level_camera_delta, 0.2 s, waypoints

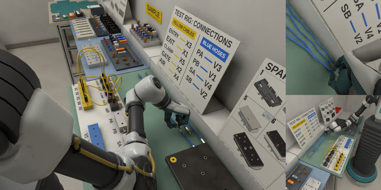R 137 594 515, 13 94 -31, 93 0 37, 1, tips 19 35 108, 19 57 109, 7 45 63, -10 41 57, -22 41 51. Base. Camera 1480, 0 64 77, 100 0 0

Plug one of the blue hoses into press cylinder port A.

R494483501500493515499t502523483i505479484m500500500r500501499l500501499 B500500500
